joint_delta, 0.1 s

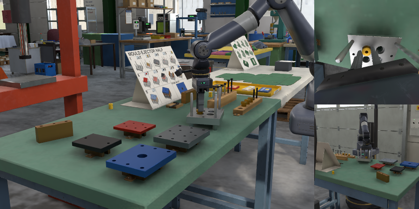R joints -39 47 72 0 61 5, 469 334 923, 0 0 -100, 57 -82 0, 27. Torso joints 513. Base. Camera -66 1542 1252, 50 -83 -23, -86 -51 -1

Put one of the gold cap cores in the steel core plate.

R500508503500488500491 B500500500
